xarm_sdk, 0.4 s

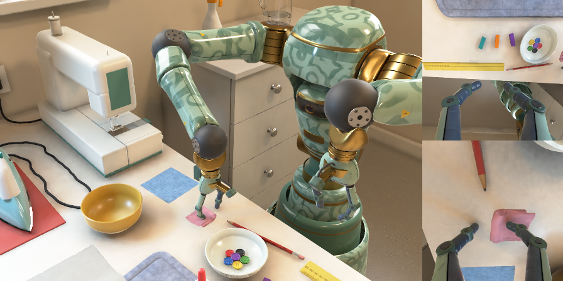R 399 -28 11, 1 0 -100, 99 12 1, 33, tips 0 -23 96, 0 21 96. L 398 242 191, 0 0 -100, 0 -100 0, 26, tips 0 18 97, 0 -19 97. Camera 837 467 597, -57 -63 -53, -74 67 0
right.set_servo_cartesian([398.6, -28.5, 11.4, 179.7, 0.2, 96.6])
right.set_gripper_position(340)
right.move_thumb(0.0, -22.7, 96.5)
right.move_index(0.0, 21.4, 96.4)
left.set_servo_cartesian([398.5, 241.8, 191.1, 180.0, 0.1, 0.0])
left.set_gripper_position(266)
left.move_thumb(0.0, 18.2, 96.6)
left.move_index(0.0, -18.7, 96.9)

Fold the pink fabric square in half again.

right.set_servo_cartesian([395.4, -28.7, 11.8, 179.6, 0.3, 96.6])
right.set_gripper_position(361)
right.move_thumb(0.0, -22.4, 96.6)
right.move_index(0.0, 23.4, 97.3)
left.set_servo_cartesian([398.6, 241.8, 191.0, 180.0, 0.1, 0.0])
left.set_gripper_position(270)
left.move_index(0.0, -18.9, 97.2)
